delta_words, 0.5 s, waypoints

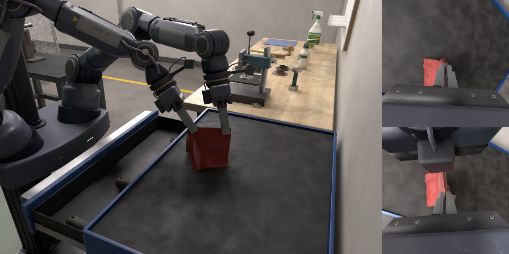R 8 360 688, 56 80 -24, -2 -28 -96, 4. L 97 363 686, 19 94 -27, -2 -27 -96, 4. Camera 572, 1 46 89, 100 -1 0

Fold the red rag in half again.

R up 31 near 31 tipnear 16 open 2 L left 1 up 31 near 31 tipnear 16 open 2
